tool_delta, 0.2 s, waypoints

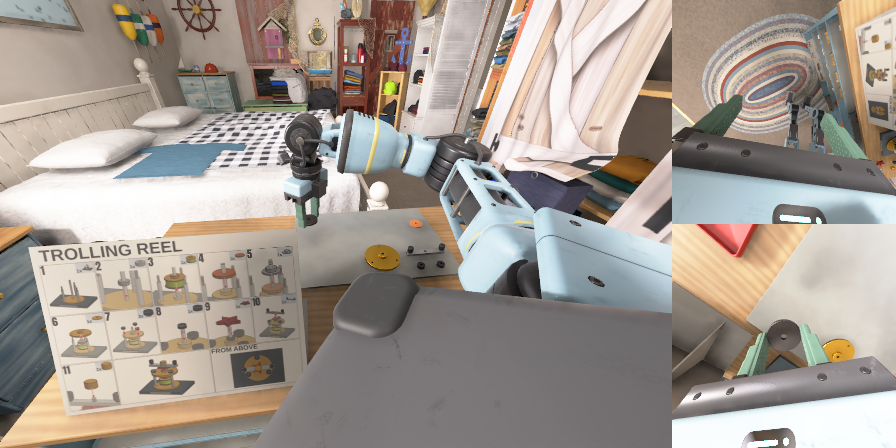R -71 335 478, -3 100 1, 51 1 86, 44. L -424 169 -150, 0 100 0, 54 0 84, 110. Base. Head -57 37. Camera 507, 0 60 80, 100 0 0

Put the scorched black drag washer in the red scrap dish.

R551484501499503501491 L500500500500500500500 B500500500
